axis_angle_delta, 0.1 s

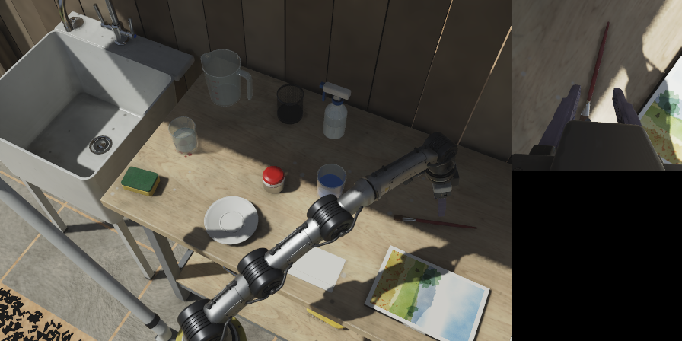R 555 -361 112, 9 -21 -97, -89 -46 2, 42. Camera -235 -322 1293, 47 30 -83, 48 -88 -5

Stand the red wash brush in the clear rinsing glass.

position: 0.4 -0.5 -1.4; rotation: -0.16 -0.18 -0.97 4.1
